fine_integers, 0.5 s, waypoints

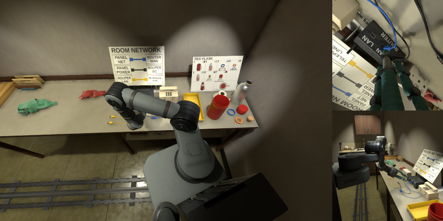R 619 89 92, 79 -28 -54, -51 18 -84, 34. Base. Camera 5 142 896, 50 -21 -84, -39 -92 0
61887,8897,9204,-13537,19280,-10545,3397,0,0,0

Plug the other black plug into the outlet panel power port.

61143,9737,8361,-17498,14018,-7717,3395,6,16,-1
